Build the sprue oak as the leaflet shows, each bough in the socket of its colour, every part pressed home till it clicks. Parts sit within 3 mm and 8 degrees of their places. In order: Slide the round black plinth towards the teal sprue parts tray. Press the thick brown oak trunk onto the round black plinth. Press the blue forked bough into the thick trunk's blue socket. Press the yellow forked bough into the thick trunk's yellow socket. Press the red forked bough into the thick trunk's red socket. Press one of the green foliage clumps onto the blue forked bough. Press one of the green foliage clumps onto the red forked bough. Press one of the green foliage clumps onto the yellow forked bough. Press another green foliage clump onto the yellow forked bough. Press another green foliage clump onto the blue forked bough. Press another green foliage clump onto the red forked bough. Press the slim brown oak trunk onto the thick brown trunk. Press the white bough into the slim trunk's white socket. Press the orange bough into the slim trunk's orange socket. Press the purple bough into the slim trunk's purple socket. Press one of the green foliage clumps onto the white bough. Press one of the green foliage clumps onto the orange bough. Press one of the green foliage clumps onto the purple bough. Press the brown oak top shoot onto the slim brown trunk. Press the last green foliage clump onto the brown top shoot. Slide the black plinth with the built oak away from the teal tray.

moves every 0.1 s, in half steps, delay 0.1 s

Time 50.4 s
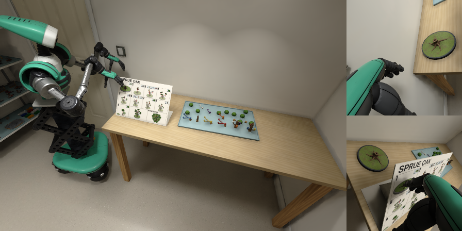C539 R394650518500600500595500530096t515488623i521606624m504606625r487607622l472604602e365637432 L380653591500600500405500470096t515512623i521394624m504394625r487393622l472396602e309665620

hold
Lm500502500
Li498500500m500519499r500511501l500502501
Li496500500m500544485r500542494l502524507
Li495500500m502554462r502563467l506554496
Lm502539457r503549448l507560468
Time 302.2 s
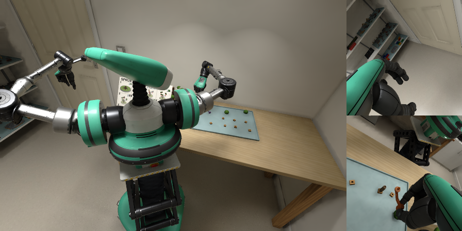C539 R554663511501600499456500410002t515535624i516558625m507546563r490543555l478542551e577612456 L349625470499600500575500434045t515484624i524424625m506423625r490460566l479461559e347592371

R447482529499428498500e428436551
R445484533500428500500e426446545
R446486535500428500500e427458539
R450484537500426500500e432468533
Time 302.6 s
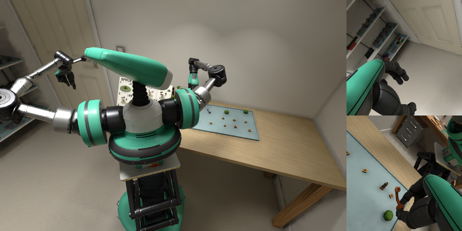C539 R543659517502600499505499400002t515535624i516558625m507546563r490543555l478542551e563599466 L349626470500600500575500434045t515484624i524424625m506423625r490460566l479461559e347591371

R451482538500426500500e438474525
R451484538502426499500
R451486541502426499500
R452484542502426499500
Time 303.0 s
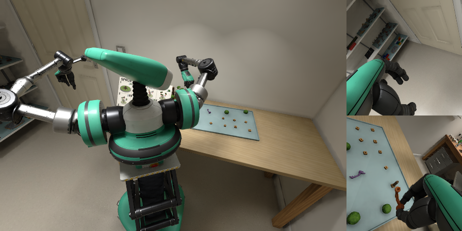C539 R532656526502600501560499420002t515535624i516558625m507546563r490543555l478542551e548593473 L349626470499600500575500434045t515484624i524424625m506423625r490460566l479461559e347592371

R453484547500426500500
R452486550500426500500
R452488550502428499500
R451490551503426500500e471484502
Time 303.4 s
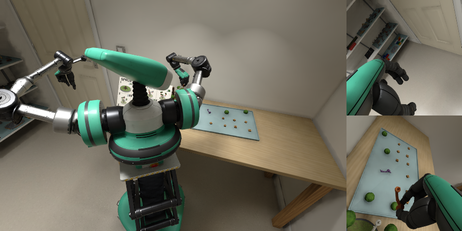C539 R523653535502600501589499455002t515535624i516558625m507546563r490543555l478542551e541592474 L349625470499600500575500434045t515484624i524424625m506423625r490460566l479461559e347592371

R451492551503426500500e477484500
R452500552503426500500e485496504
R451512554501426502500e498514507
R454530548501428502500t502511497i501490497e512530509
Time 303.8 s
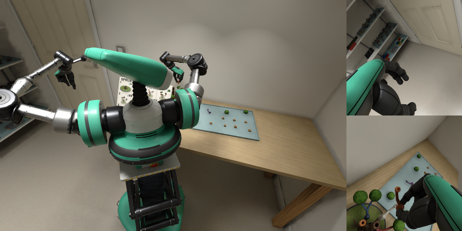C539 R512652547501600502599499512002t515535624i516558625m507546563r490543555l478542551e536590476 L349625470500600500575500434045t515484624i524424625m506423625r490460566l479461559e347591371

R464548541501430502500e526538508
R475558530503440500500e530530502
R488552514502456503500e528522501
R497538502502474503500e524516499
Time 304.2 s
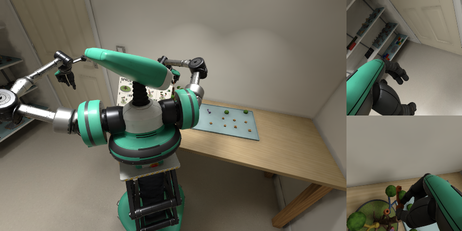C539 R505661555500600502584498555001t516536624i516558626m507546563r490543555l478542551e540596477 L349625470500600500575500434045t515484624i524424625m506423625r490460566l479461559e347591371

R502520499501488502500e520512497
Le498502501
hold
hold
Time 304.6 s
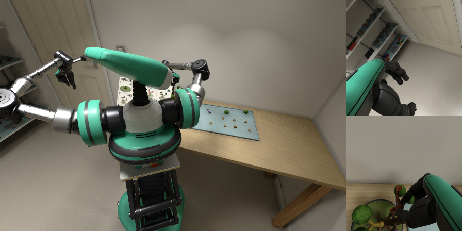C539 R504665555499600503579499562001t516536624i516558626m507546563r490543555l478542551e542598477 L349625470499600500575500434045t515484624i524424625m506423625r490460566l479461559e347591371

hold
hold
R500500500503494500500
R499500498503486500500
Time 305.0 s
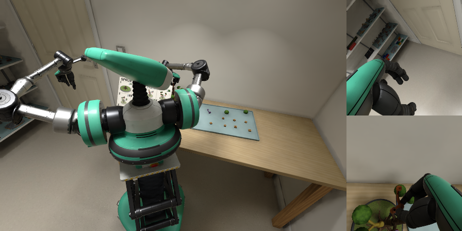C539 R504665555499600503579499562001t516536624i516558626m507546563r490543555l478542551e543598476 L349625470500600500575500434045t515484624i524424625m506423625r490460566l479461559e347592371

R499500498503482500500
R499500498503484500500
R499500498502490499500
R499500498502496499500
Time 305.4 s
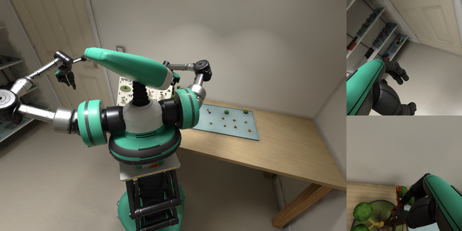C539 R504665555499600505571497570001t516536624i516558626m507546563r490543555l478542551e546598475 L349625470500600500575500434045t515484624i524424625m506423625r490460566l479461559e347592371

Rt500510497i502489496
hold
R500498500500498500500
R503500500498496501500
